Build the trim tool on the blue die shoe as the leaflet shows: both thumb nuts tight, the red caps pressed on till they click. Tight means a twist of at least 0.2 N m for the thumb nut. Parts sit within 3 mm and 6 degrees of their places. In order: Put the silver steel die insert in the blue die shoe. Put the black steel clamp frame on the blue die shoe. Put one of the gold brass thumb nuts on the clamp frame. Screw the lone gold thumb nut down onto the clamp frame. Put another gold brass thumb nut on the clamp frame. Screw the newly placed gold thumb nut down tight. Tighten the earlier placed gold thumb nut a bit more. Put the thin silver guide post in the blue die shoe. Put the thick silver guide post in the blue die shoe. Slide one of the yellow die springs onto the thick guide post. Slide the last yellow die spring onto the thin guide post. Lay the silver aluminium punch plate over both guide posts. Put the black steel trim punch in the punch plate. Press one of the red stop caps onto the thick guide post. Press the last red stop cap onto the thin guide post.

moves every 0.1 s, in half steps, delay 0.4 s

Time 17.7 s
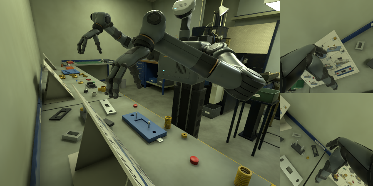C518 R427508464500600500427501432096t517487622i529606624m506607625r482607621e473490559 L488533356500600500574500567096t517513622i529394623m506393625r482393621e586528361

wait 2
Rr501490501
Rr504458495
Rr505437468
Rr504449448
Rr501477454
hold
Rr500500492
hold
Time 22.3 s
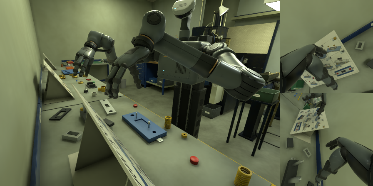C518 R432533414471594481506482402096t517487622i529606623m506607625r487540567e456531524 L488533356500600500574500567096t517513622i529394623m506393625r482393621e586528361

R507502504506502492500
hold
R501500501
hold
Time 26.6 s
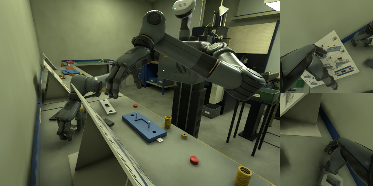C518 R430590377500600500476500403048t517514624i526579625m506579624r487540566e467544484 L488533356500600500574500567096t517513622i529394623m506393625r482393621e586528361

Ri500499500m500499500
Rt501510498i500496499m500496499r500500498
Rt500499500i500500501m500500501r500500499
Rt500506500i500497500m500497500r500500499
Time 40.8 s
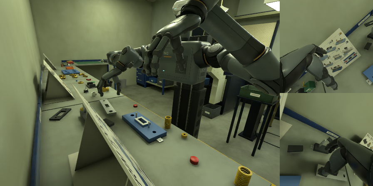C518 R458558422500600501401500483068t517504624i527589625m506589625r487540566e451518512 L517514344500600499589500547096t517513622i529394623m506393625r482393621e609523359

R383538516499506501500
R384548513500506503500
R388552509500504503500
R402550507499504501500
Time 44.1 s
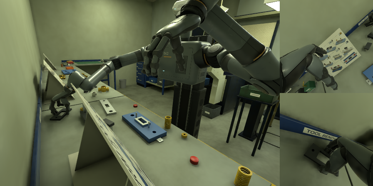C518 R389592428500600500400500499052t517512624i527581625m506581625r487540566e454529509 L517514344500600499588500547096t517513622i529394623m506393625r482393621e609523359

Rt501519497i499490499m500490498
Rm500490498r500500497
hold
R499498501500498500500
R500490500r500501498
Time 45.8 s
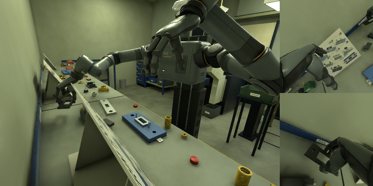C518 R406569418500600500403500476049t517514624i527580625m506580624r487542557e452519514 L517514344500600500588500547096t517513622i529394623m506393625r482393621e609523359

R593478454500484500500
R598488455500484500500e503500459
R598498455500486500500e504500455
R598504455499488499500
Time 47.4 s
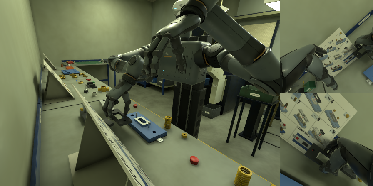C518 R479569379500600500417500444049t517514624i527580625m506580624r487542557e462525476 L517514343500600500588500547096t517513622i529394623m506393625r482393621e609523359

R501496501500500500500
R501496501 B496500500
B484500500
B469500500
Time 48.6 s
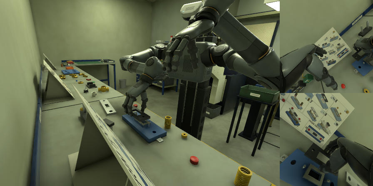C518 R500570394500600500417500445049t517514624i527580625m506580624r487542557e480526490 L535514360500600499588500547096t517513622i529394623m506393625r482393621e626523375

hold
hold
hold
R501502501
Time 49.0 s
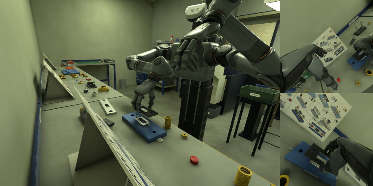C518 R506570401500600500417500445049t517514624i527580625m506580624r487542557e487526497 L541514367500600499588500547096t517513622i529394623m506393625r482393621e633523382

R500510500
R500514500
R501514499500498500500
R503512500
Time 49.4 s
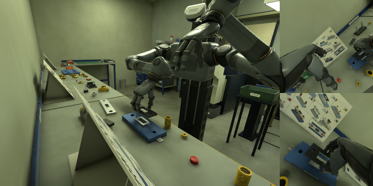C518 R506570400500600500417500445049t517514624i527580625m506580624r487542557e487526497 L541514366500600500588500547096t517513622i529394623m506393625r482393621e633523382

R501508501
R501502501
hold
hold
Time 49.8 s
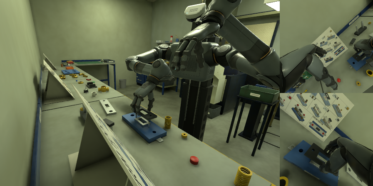C518 R506574400500600500417500444049t517514624i527580625m506580624r487542557e488527497 L541514366500600500588500547096t517513622i529394623m506393625r482393621e633523382

hold
hold
hold
hold
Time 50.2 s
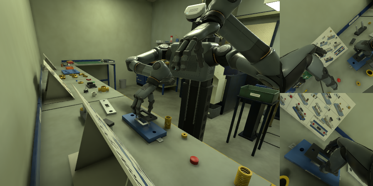C518 R506575400500600500417500444049t517514624i527580625m506580624r487542557e488528497 L541514366500600500588500547096t517513622i529394623m506393625r482393621e633523382

hold
R500496503
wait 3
R500500500
R497502500501500501500
R496504501503500500500
R496504501
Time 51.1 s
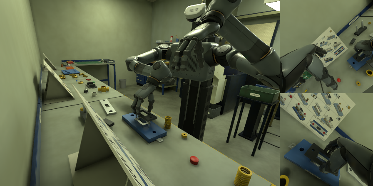C518 R506575400500600500417500444049t517514624i527580625m506580624r487542557e488528497 L541514366500600500588500547096t517513622i529394623m506393625r482393621e633523382

R496506501
R496504501
R496504501
R496502501
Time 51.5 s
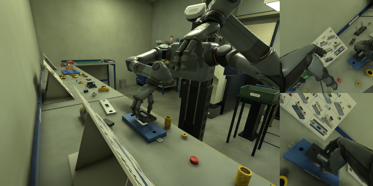C518 R505576400500600501417501444049t517514624i527580625m506580624r487542557e488528497 L541514366500600500588500547096t517513622i529394623m506393625r482393621e633523382

R499502501
R503502500
R504502502501502501500
R501500501
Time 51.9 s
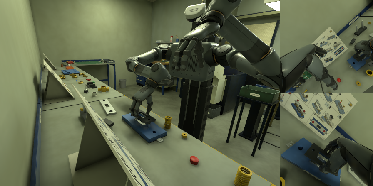C518 R504578400500600501417501444049t517514624i527580625m506580624r487542557e488529497 L541514366500600500588500547096t517513622i529394623m506393625r482393621e633523382

R500498500500500500500
hold
R501496501
hold
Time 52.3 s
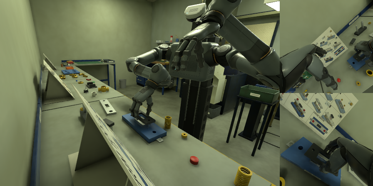C518 R504579400499600502417501445049t517514624i527580625m506580624r487542557e488529497 L541514366500600500588500547096t517513622i529394623m506393625r482393621e633523382

hold
R500500500
R500504500
R501510501
R501514501
R501512501
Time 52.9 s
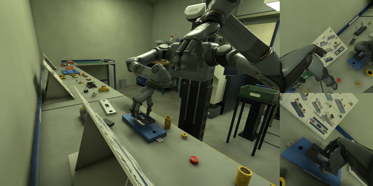C518 R504579400500600502417501445049t517514624i527580625m506580624r487542557e488529497 L541514366500600500588500547096t517513622i529394623m506393625r482393621e633523382

R500510500t501515498i500493500m500493499r500501499
Rt500505500i500498500m500498500r500501500
Rt500499500i500501500m500501500r500499500
Rt500499500m500501500r500499501
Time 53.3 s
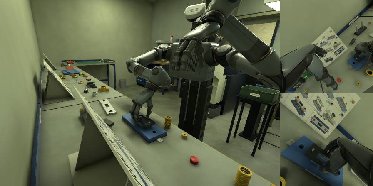C518 R504582400500600502417501445049t517514624i527580625m506580624r487542557e488530497 L541514366500600500588500547096t517513622i529394623m506393625r482393621e633523382

Rt500498500i500502500m500502500
Rt500498500i500502500m500502500
Rt500494500i500505500m500505500r500500501
Rt500495500i500504500m500504500r500499505
Rt500497500r500498506
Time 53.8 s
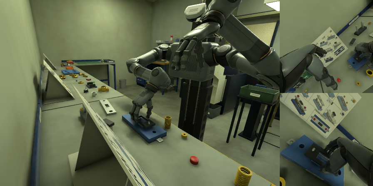C518 R504583400500600502417501445052t517512624i527581625m506581625r487542557e489531497 L541514366500600499588500547096t517513622i529394623m506393625r482393621e633523382

Rr500499506
Rr500500504
Rr500500503
hold
hold
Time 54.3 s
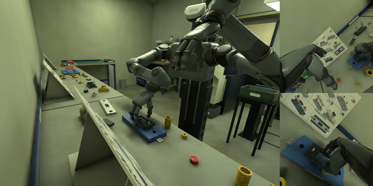C518 R504583400500600502417501445062t517507624i527586625m506586625r487540562e489531497 L541514366500600500588500547096t517513622i529394623m506393625r482393621e633523382

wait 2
R499490501
R494480505
R475470515500498500500e481480521
R455468525500496500500t500502500i500498500m500497500e472476537
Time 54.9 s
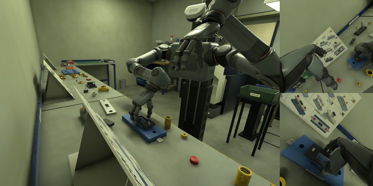C518 R504583400500600502417501445062t517507624i527586625m506586625r487540566e489531497 L541514366500600500588500547096t517513622i529394623m506393625r482393621e633523382

R429472539500494500500t500508500i499492500m500491500e466478557
R408478551500492500500t500501500i500497500m500496500e462478577
R395488560499492499500t500505500i500498500m500498500e465480591
R390498564499492499500t500501500i500498500m500497500e471480595
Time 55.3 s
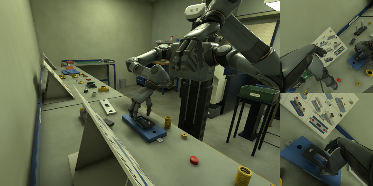C518 R502579402499600502417500444062t517507624i527586625m506586625r487540566e487529499 L541514366500600500588500547096t517513622i529394623m506393625r482393621e633523382

R389506566500490500500t500504500i500495500m500495500
R390508567500490500500t500504500m500495500
R390506570499490501500t500504500i500496500
R392504572499490501500t500500499i500499500e496470575
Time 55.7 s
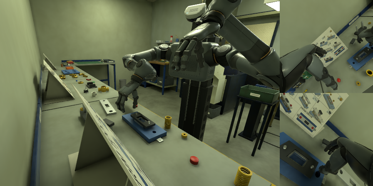C518 R484574412500600501420500440053t517511624i527582625m506581625r487540566e479524515 L541514366500600500588500547096t517513622i529394623m506393625r482393621e633523382

R392502572500490500500t500507499i500496499m500496499r500500499
R390500570500492500500t500502500i500499500m500500499r500500501
R389502563500492500500t500505500i500497500m500498499r500501500
R388502556500492500500t500499500i500501500m500502500r500500501
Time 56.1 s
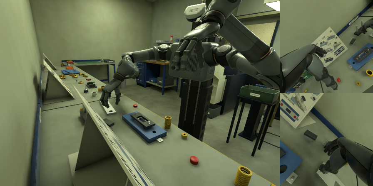C518 R460576427500600501425500434044t517516624i526577625m506575625r487540566e476521534 L541514366500600500588500547096t517513622i529394623m506393625r482393621e633523382

R394500545499492501500t500499500
R407498532499494501500
R434498521500496500500
R461500512
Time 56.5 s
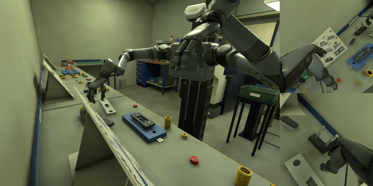C518 R436577442500600501430501429038t517519623i526574625m506574624r487540566e477515546 L541514366500600500588500547096t517513622i529394623m506393625r482393621e633523382

R481500506
R494498503499500501500
hold
hold
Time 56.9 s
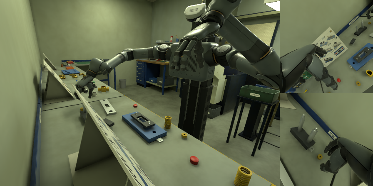C518 R416576450500600500434500425040t517519623i526575624m506575624r487540567e476514545 L541514366500600499588500547096t517513622i529394623m506393625r482393621e633523382

hold
R500506494
R500514489
R501524480
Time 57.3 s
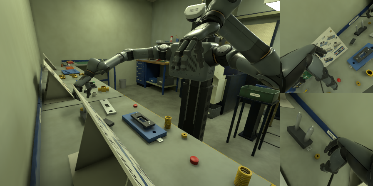C518 R414576450500600500434500425040t517519623i526575624m506575624r487540567e476514545 L541514366500600499588500547096t517513622i529394623m506393625r482393621e633523382

R501534475e497510470
R501542475e500516470
R501542480
R500542489
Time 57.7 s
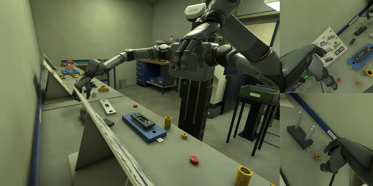C518 R414578449500600500434500425040t517519623i526575624m506575624r487540567e476515544 L541514366500600499588500547096t517513622i529394623m506393625r482393621e633523382

R499532496t500502500i500498500m500498500
R500522500t500503500i500499500m500499500
R501514501t500507499i500497500m500497500r500500498
Rt500501500i500500501m500500501r500501500
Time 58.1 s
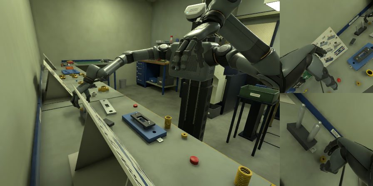C518 R414587444500600500434500425040t517519623i526575624m506575624r487540567e476519537 L541514366500600499588500547096t517513622i529394623m506393625r482393621e633523382

R500502500t500504500i500498500m500498500r500500499
Rt501507499i500496499m500496499r500500497
Rt501511498i499493499m500494498r500500497
Rt501511498i500494499m500494499r500500497
